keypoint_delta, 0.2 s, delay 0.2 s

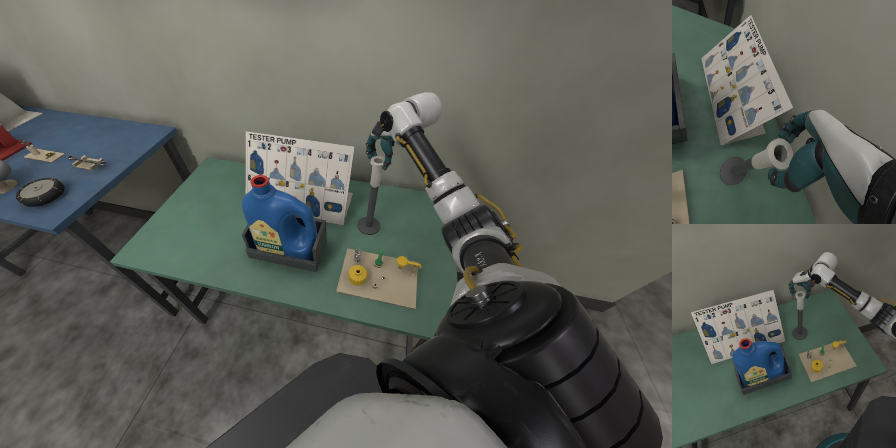R 132 490 674, 0 100 0, -48 0 88, 51, tips 15 14 124, 24 80 125, 6 80 125, -10 40 66, -22 39 59. Base. Head -36 49. Camera 804, 0 76 65, 100 0 0

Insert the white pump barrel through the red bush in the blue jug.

R500500500494500512506500489t500506500i500492500m500492500r500500500l500500499 B500500500
